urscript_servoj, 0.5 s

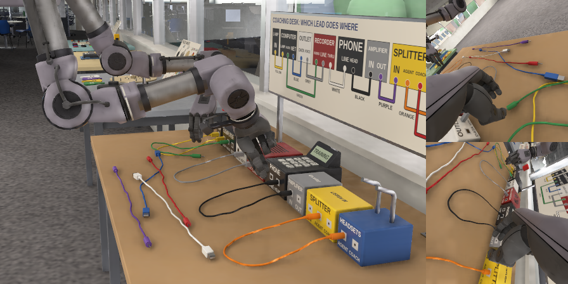R joints 6 11 100 37 -77 -86, 503 -276 929, 40 -19 -90, 19 97 -12, 29, tips 15 25 124, 22 69 125, 5 69 125, -11 40 66, -27 38 60. L joints 23 9 68 40 -108 -115, 452 274 873, 2 3 -100, 46 89 4, 29, tips 15 -25 124, 22 -69 126, 5 -69 126, -11 -40 66, -27 -37 60. Torso joints 603. Base. Camera 184 -1346 1291, 18 95 -26, 98 -19 0
servoj([0.0996, 0.1998, 1.7495, 0.6494, -1.3495, -1.4994]) # right
rq_move(177) # right
set_thumb([0.015, 0.025, 0.124]) # right
set_index([0.022, 0.069, 0.125]) # right
set_middle([0.005, 0.069, 0.125]) # right
set_ring([-0.011, 0.040, 0.066]) # right
set_little([-0.027, 0.038, 0.060]) # right
servoj([0.4093, 0.1582, 1.1825, 0.6900, -1.8883, -2.0088]) # left
rq_move(178) # left
set_thumb([0.015, -0.025, 0.124]) # left
set_index([0.022, -0.069, 0.126]) # left
set_middle([0.005, -0.069, 0.126]) # left
set_ring([-0.011, -0.040, 0.066]) # left
set_little([-0.027, -0.037, 0.060]) # left
set_torso([0.603])
set_base([0.000, 0.000, 0.0000])

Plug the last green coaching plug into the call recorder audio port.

rq_move(176) # right
servoj([0.4153, 0.1499, 1.0654, 0.6605, -1.8041, -2.0865]) # left
rq_move(209) # left
set_thumb([0.015, -0.033, 0.123]) # left
set_index([0.022, -0.061, 0.124]) # left
set_middle([0.005, -0.062, 0.124]) # left
set_ring([-0.011, -0.040, 0.065]) # left
set_little([-0.027, -0.037, 0.059]) # left
